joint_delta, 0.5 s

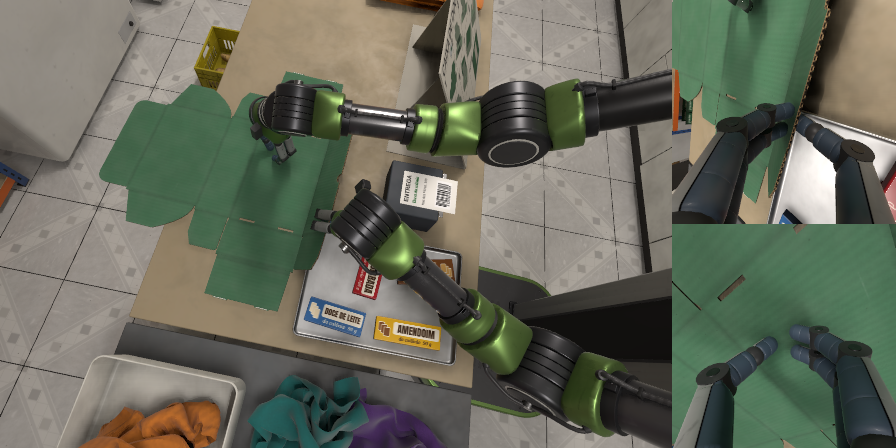R joints -6 47 43 -29 -56 -135, 793 -194 20, 6 -3 -100, -87 50 -6, 12, tips 0 -15 145, 12 14 146, -12 14 146. L joints -22 25 87 18 -108 27, 640 -38 58, 59 -23 -78, -81 -17 -56, 0, tips 0 16 144, 12 2 144, -12 -1 146. Torso joints 565. Base. Camera 590 201 727, 3 -34 -94, -97 -24 5

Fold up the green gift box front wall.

R500501484494513509501t500500500i500500501m500501501 L515528465488490394500t500488495i500503498m500517490 B500500500
